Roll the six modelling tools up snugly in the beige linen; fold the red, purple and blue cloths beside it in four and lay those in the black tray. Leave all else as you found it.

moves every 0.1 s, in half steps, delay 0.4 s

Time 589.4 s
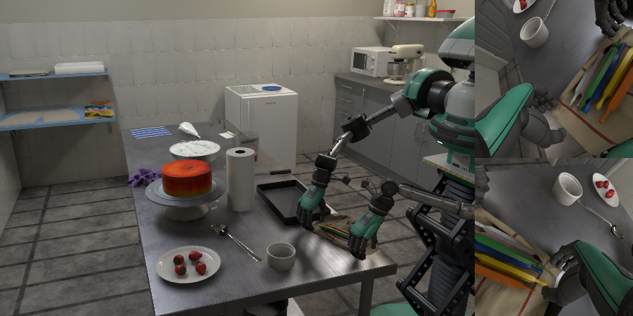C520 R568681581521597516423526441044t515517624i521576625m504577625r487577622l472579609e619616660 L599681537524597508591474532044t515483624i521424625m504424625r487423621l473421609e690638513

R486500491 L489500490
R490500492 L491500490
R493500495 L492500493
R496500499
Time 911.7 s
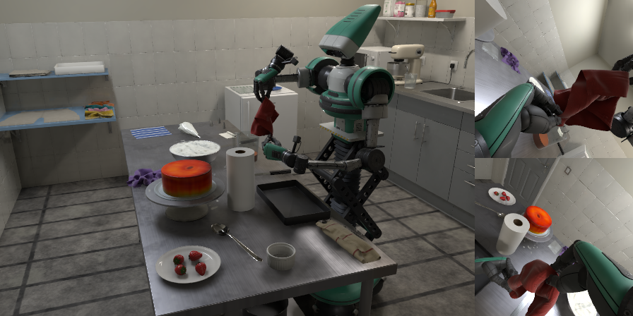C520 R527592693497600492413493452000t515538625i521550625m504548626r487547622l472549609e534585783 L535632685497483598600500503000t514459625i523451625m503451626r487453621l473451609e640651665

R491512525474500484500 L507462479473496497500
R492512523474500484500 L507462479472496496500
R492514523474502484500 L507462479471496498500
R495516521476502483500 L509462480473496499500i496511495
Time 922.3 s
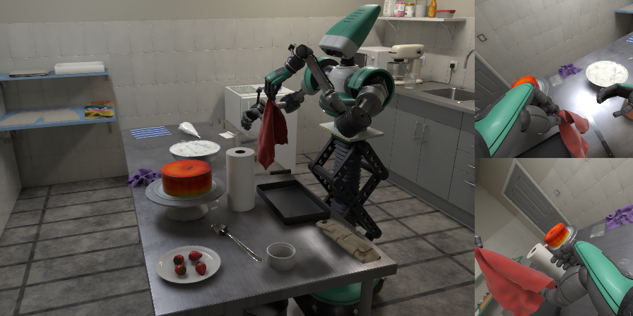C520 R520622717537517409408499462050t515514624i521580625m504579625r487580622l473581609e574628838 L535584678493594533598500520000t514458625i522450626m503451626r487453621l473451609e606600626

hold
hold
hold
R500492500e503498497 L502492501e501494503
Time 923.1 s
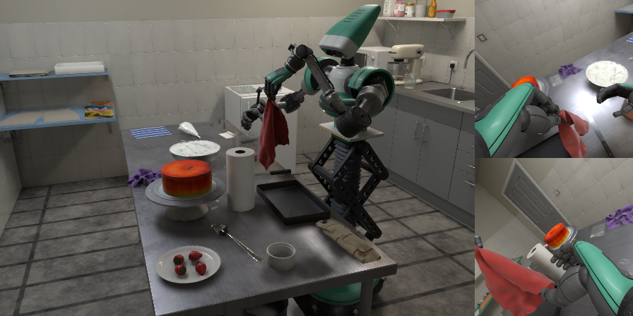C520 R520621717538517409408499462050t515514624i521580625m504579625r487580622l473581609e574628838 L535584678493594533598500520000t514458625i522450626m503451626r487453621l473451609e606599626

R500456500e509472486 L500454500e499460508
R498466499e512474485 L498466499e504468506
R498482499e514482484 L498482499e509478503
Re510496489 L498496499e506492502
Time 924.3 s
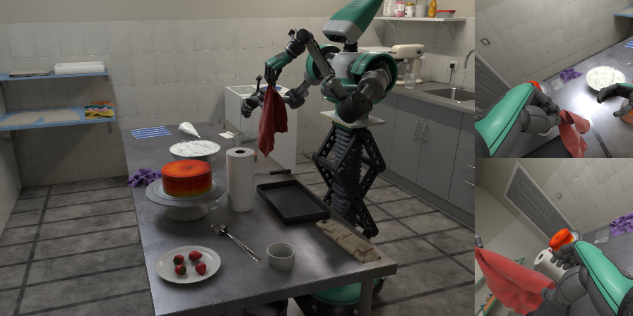C520 R520607717537517409408499462050t515514624i521580625m504579625r487580622l473581609e579620832 L535570678493594533598500520000t514458625i522450626m503451626r487453621l473451609e606587628

hold
hold
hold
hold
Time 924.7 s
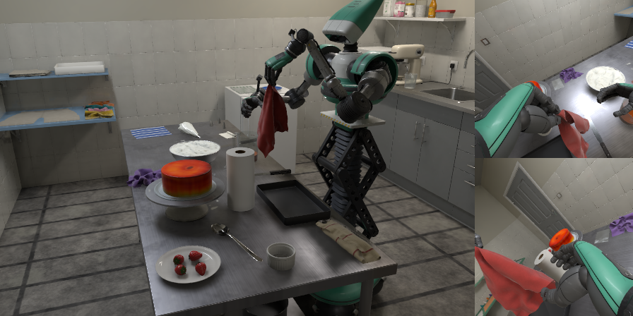C520 R520607717537517409408499462050t515514624i521580625m504579625r487580622l473581609e579620832 L535569678493594533598500520000t514458625i522450626m503451626r487453621l473451609e606586628

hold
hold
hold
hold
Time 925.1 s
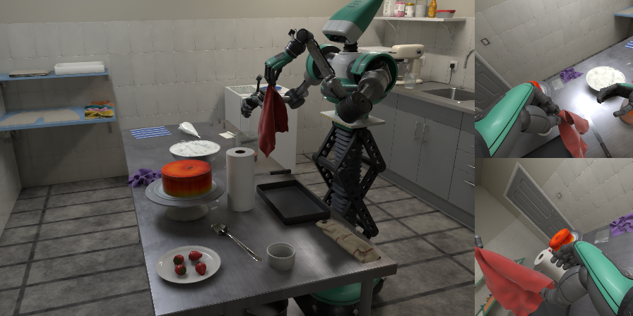C520 R520607717537517409408499462050t515514624i521580625m504579625r487580622l473581609e579620832 L535569678493594533598500520000t514458625i522450626m503451626r487453621l473451609e606586628

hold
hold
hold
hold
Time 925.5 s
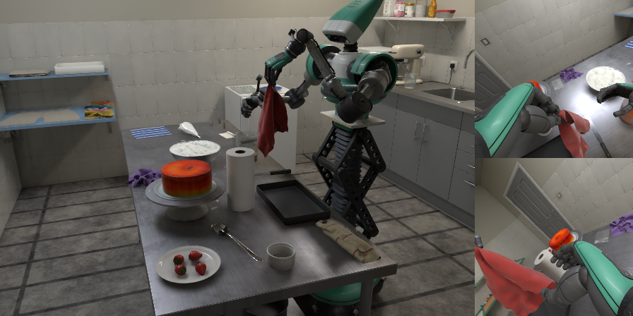C520 R520607717537517409408499462050t515514624i521580625m504579625r487580622l473581609e579620832 L535569678493594533598500520000t514458625i522450626m503451626r487453621l473451609e606586628

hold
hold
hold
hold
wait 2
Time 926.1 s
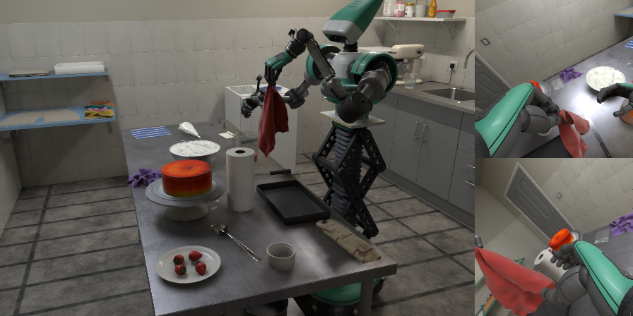C520 R520607717537517409408499462050t515514624i521580625m504579625r487580622l473581609e579620832 L535569678493594533598500520000t514458625i522450626m503451626r487453621l473451609e606586628

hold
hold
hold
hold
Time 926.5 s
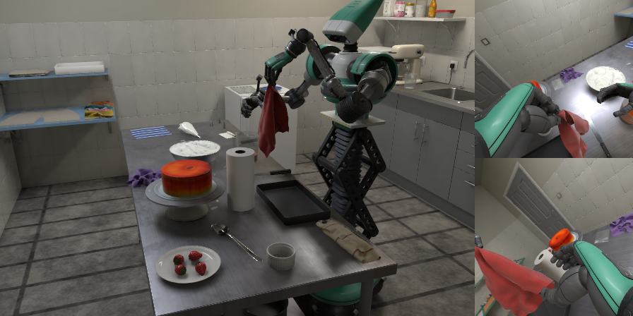C520 R520607717537517409408499462050t515514624i521580625m504579625r487580622l473581609e579620832 L535569678493594533598500520000t514458625i522450626m503451626r487453621l473451609e606586628

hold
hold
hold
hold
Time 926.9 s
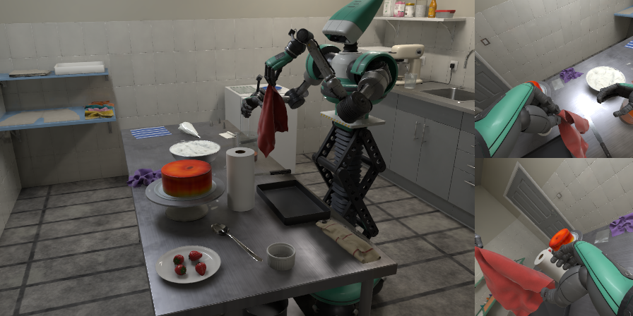C520 R520607717537517409408499462050t515514624i521580625m504579625r487580622l473581609e579620832 L535569678493594533598500520000t514458625i522450626m503451626r487453621l473451609e606586628

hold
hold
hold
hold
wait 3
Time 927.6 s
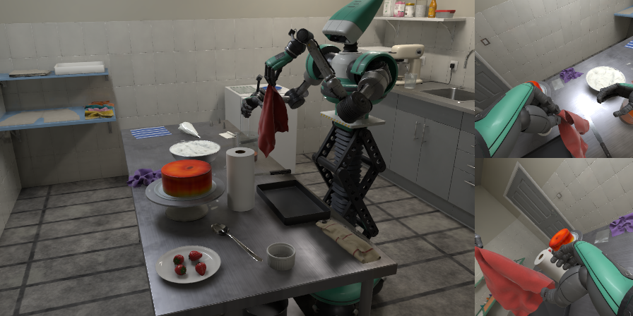C520 R520607717537517409408499462050t515514624i521580625m504579625r487580622l473581609e579620832 L535569678493594533598500520000t514458625i522450626m503451626r487453621l473451609e606586628

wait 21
Re483472519
Re468446537
R500500500e463436540
Re465438532
Re468442525
Re472448520
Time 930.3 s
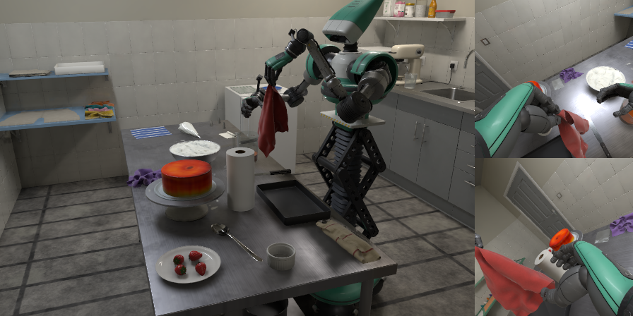C520 R520607717538517409408499462050t515514624i521580625m504579625r487580622l473581609e576614836 L535569678493594533598500520000t514458625i522450626m503451626r487453621l473451609e606586628

Re476454515
Re479458512
Re484464509
Rt500502500i500498500m500498500r500498500l500498500e485470505
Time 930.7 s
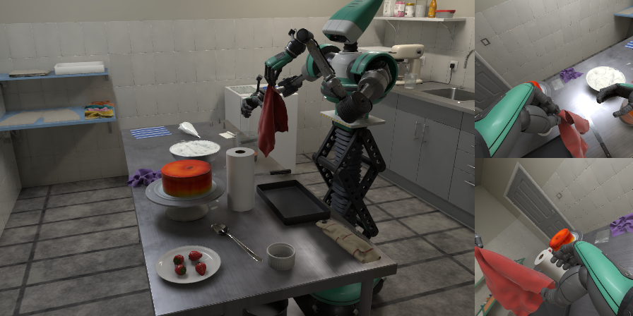C520 R520607717537517409408499462050t515514624i521580625m504579625r487580622l473581609e570602842 L535569678493594533598500520000t514458625i522450626m503451626r487453621l473451609e607586628

Rt500506500i500495500m500495500r500495500l500494500
Rm500495500r500495500 L499498502500498500500e504490495
R501500503500502500500t500501500i500499500m500499500r500496500 L497498501500496500500e508484490
R499502502498506499500t500504500i500498500m500499500 L496500501500496500500e508484490
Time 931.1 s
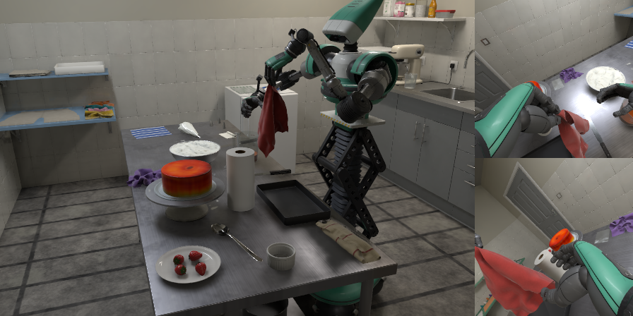C520 R520607717537517409408499462050t515515624i521579625m504579625r487580622l473581609e566595844 L535569678493594533598500520000t514458625i522450626m503451626r487453621l473451609e606586628

R500506500498508499500t499500500i500499500m500499500 L493504502500494500500
R500504500498508499500t500503500i500498500 L491500501498492499500
R497504501498510499500t500500499m500499500 L489502500498492499500
R497506501497512501500t500500499i500499500 L489502502500490500500
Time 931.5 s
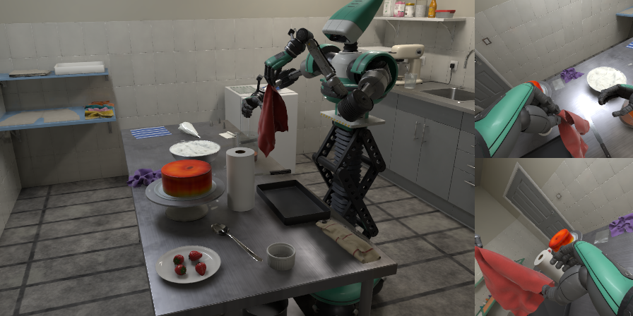C520 R520607717536517408407499464041t515519624i521576625m504575625r487574622l473576609e566594844 L534570678493594533598500522000t514458625i522450626m503451626r487453621l473451609e608584627

R498506499497512501500t500499500 L486502504500488500500
R498508499496514499500 L486502504498486499500
R496508501496516501500 L486502504498486499500
R496510501496516501500 L486504504498486499500
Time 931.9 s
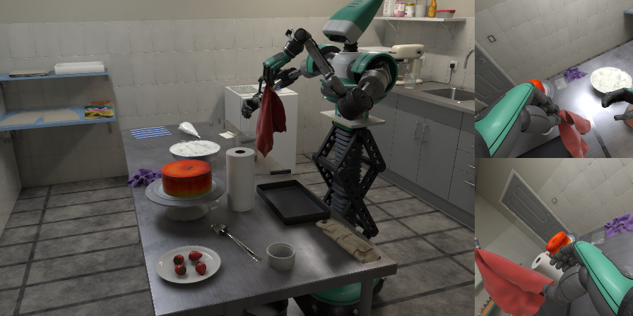C520 R519608717529515405404499471038t515521624i521574625m504574625r487574622l473576609e566592845 L532570678491594532596500528000t514458625i522450626m503451626r487453621l473451609e606583628

R498508499496514501500 L486504504498486499500
R498508499498514499500 L486504504498486499500
R498508499498516499500 L486504504498486499500
R498508499496516501500 L486504504498486499500e493484502
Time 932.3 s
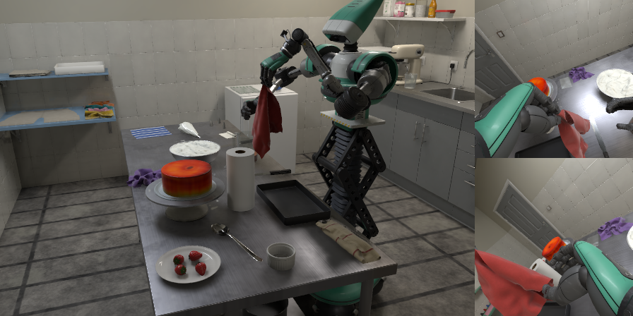C520 R518610717518513403402498481038t515520624i521573625m504574625r487574622l473576609e565591845 L529571679489595530593499537000t514458625i522450626m503451626r487453621l473451609e603582629

R498510499496516501500 L484504503498486499500e494480500
R496508499496516501500 L484502503500486500500e494480500
R496508499496516499500 L484504503500488500500e490488505
R496508499496514499500 L484502503498486499500e486492510
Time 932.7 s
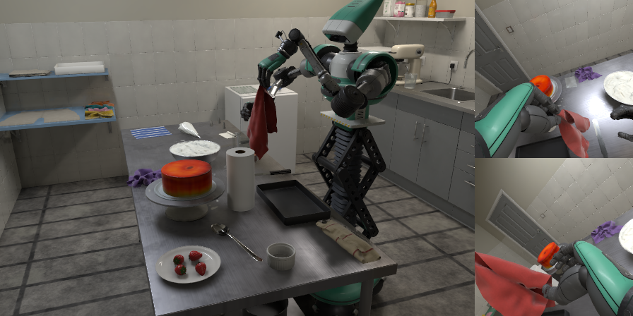C520 R517612717508510401400498492038t515520624i521573625m504574625r487574622l473576609e565592844 L526572680486595527588499547000t514458625i522450626m503451626r487453621l473451609e601580631

R496508499497514501500 L486502504498486499500e486488510
R496508499497516501500 L485504505498486499500e489484507
R498510499496516501500 L484504503498486499500e489484507
R498508499496516501500 L484502503500486500500e489480507
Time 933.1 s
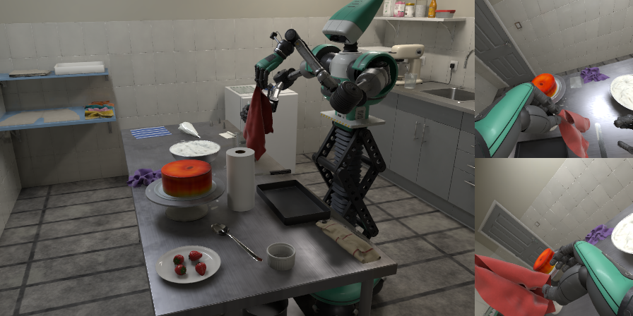C520 R516613717497507400400498503038t515520624i521573625m504574625r487574622l473576609e564595842 L522573680484595525583499555000t514458625i522450626m503451626r487453621l473451609e599577632

R497510501496516501500 L486504504500486500500e492482504
R498510499496516499500 L486504504498486499500e492482504
R498510499496516499500 L486504504498488499500e492482506
R496508499496514501500 L484502503498486499500e488482511
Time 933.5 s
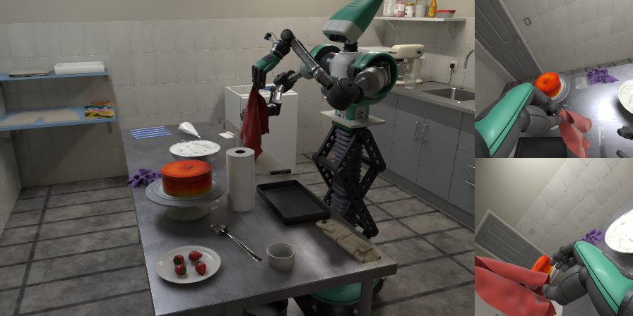C520 R515615717485505401401497515038t515520624i521573625m504574625r487574622l473576609e565599840 L519573681482596523577499563000t514458625i522449626m503451626r487453621l473451609e596574633

R496508499496514501500 L486500504498486499500e488480511
R498508499496516501500 L486502504498486499500e491480507
R498508499498516499500 L486502504500486500500e490482509
R498506499498516499500 L485502501500486500500e490482511
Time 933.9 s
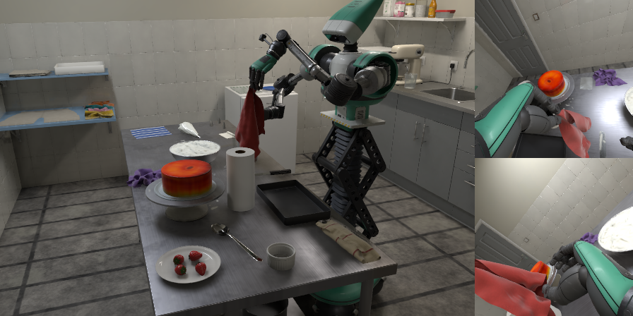C520 R514617717474502403403498526038t515520624i521573625m504574625r487574622l473576609e565604837 L516574681481596520571500571000t515458625i522449626m503451626r487453621l473451609e594570635

R499506497496514501500 L487502502498488499500e490482511
R499508497496514501500 L489504502498488499500e490484511
R499508497498512499500 L490504503500490500500e493484508
R498504499498510499500 L491500501500492500500e496482505
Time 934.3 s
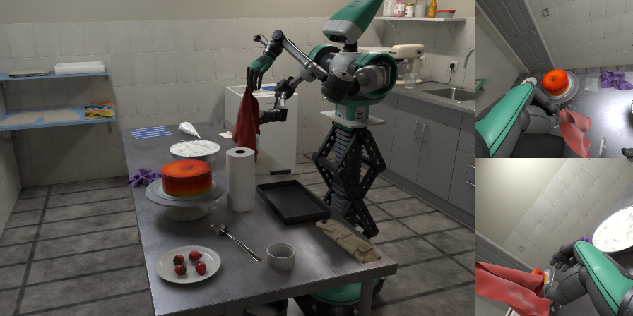C520 R513618717464500407407499536038t515520624i521573625m504574625r487574622l473576609e565608833 L513575682479596517563500578000t515458625i522449626m503451626r487453621l473451609e592566637

R498504499497508501500 L493502502500494500500
R500504500497506501500 L493502502498494499500
R500502500498504499500
R500500500500504500500 L497500501500496500500e499488502
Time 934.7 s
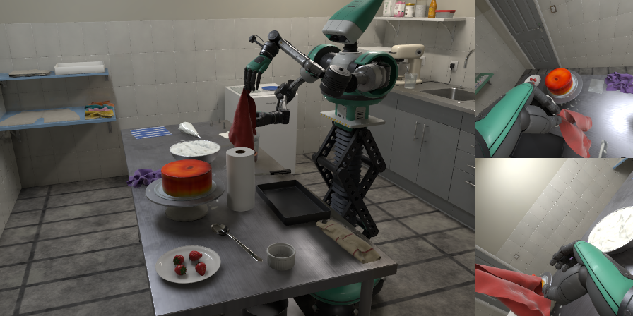C520 R512620717456498410410500544038t515520624i521573625m504574625r487574622l473576609e566612829 L510576682478596515557500582000t515458625i522449626m503451626r487453621l473451609e590562639

R498500499500502500500 Le500486500
hold
L500500500
hold
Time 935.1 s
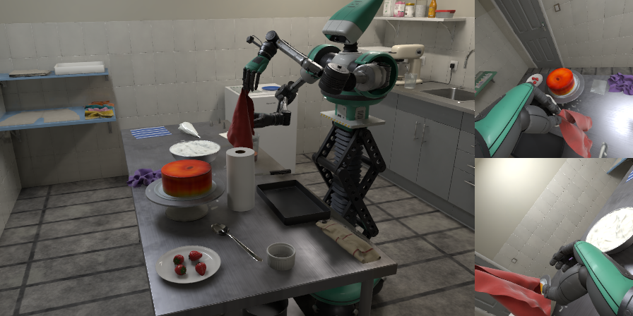C520 R512620717452497412412500548038t515520624i521573625m504574625r487574622l473576609e566614828 L509576682478597514554500584000t515458625i522449626m503451626r487453621l473451609e590561640

hold
hold
hold
hold
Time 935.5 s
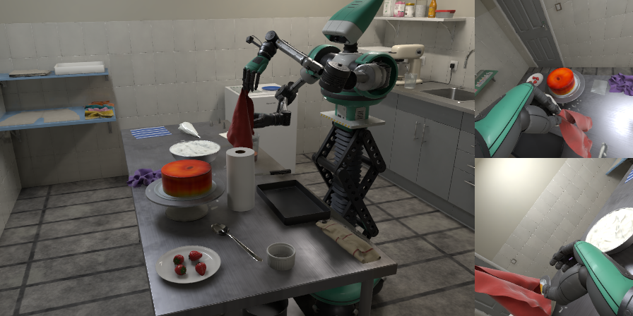C520 R512621717452497412412500548038t515520624i521573625m504574625r487574622l473576609e566614828 L509576682478597514554500584000t515458625i522449626m503451626r487453621l473451609e590560640

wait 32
R503500499m500499500l500499500
R506502494500506500500t500503500i500499500r500499500
R512506489500512500500t501507499i500497500m500498500
R517512483500518500500t500502500i500499500m500499500
R523516476500522500500t500499500
R526516473500524500500
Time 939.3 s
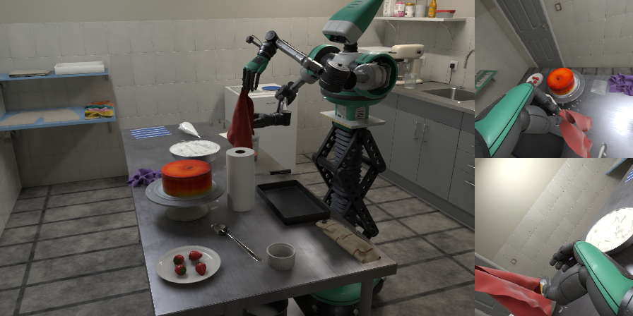C520 R512621716450497413413500550036t515521624i521573625m504573625r487574622l473575609e566615827 L509576682478597514554500584000t515458625i522449626m503451626r487453621l473451609e590560640

R524516473500526500500t500498500
R524516473500526500500
R526516473500524500500
R526516473499524502500e520522431
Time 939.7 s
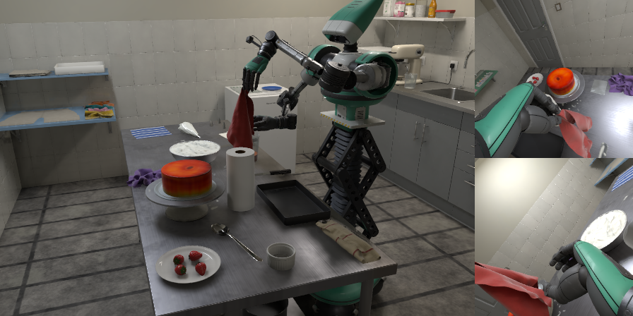C520 R516624712439497421421500561034t515522624i521572625m504572625r487573622l473575609e569623817 L509576682478597514554500584000t515458625i522449626m503451626r487453621l473451609e590560640

R523514472500522500500
R511508476500516500500
R496506482500510500500
R486502485
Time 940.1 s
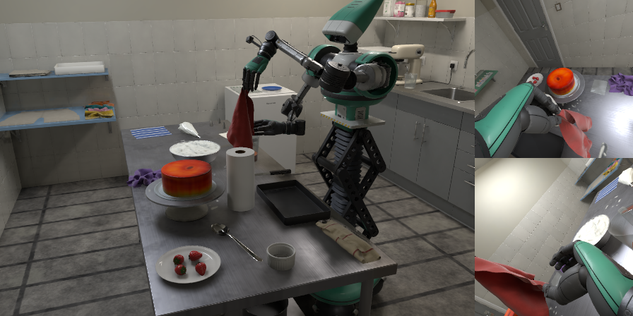C520 R521628707426497433433500574035t515522624i521572625m504572625r487573622l473575609e574630802 L509576682478597514554500584000t515458625i522449626m503451626r487453621l473451609e590560640

R482498485
R483498488
R483498488
R485498488
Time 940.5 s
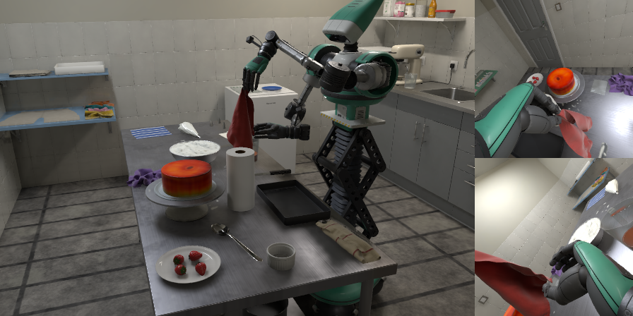C520 R521629703420496440440499580035t515522624i521572625m504572625r487573622l473575609e575631793 L509576682478597514554500584000t515458625i522449626m503451626r487453621l473451609e590560640

R485498488
R487498489
R490498492
hold
